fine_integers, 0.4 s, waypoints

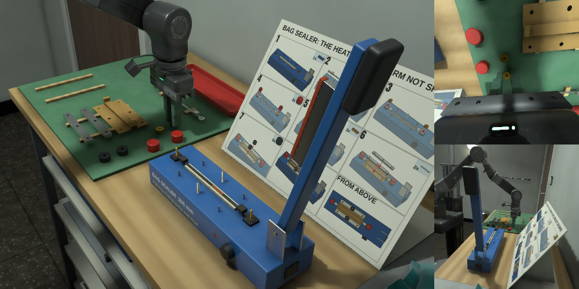R -9 604 34, 0 0 -100, -100 -7 0, 17. Base. Camera 816 198 571, -70 45 -55, 53 85 1
-851,60445,3416,-22962,21440,30,1743,0,0,0

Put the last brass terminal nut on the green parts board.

-722,60421,3352,-22961,21438,27,43,5,2,0
